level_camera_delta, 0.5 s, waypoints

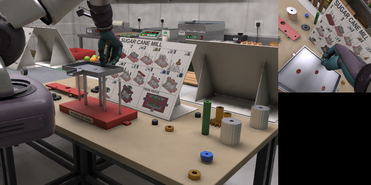R -134 203 1096, -20 96 -18, 51 26 82, 0, tips 15 41 124, 21 53 125, 4 52 125, -13 49 121, -28 51 109. Base. Camera 391, 0 28 96, 100 -1 0

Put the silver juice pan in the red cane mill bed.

R502497496499502500500t503541474i498474486m500493497r501495498l500500500 B500500500
